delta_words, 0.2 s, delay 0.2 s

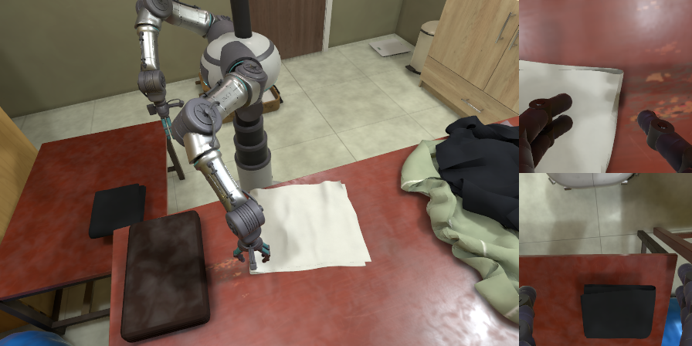R -346 611 782, 0 100 0, 29 0 -96, 83, tips 0 -50 96, 8 49 97, -8 49 97. L -68 677 340, 0 100 0, -100 0 -7, 40, tips 0 26 96, 8 -26 97, -8 -25 97. Camera 1472, -6 74 67, 100 8 0

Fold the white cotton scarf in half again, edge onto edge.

R right 0 L right 1 down 34 cw 1 close 1i500500500m500501500
